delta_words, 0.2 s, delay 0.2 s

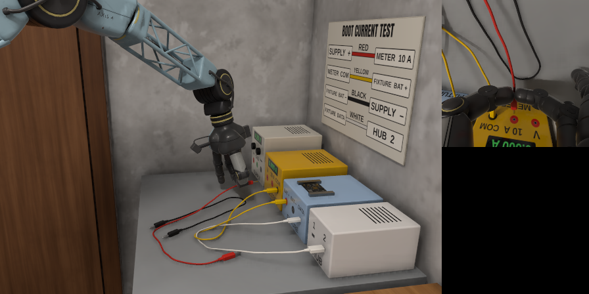R 51 400 994, 26 97 -1, -25 8 96, 0, tips 0 -14 158, 30 95 176, 0 9 160, -30 95 176. Camera 1261, 0 28 96, 100 0 0

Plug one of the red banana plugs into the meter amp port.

R right 16 down 10 away 11 cw 2 open 1t500507496i500499500m500489493r500499500
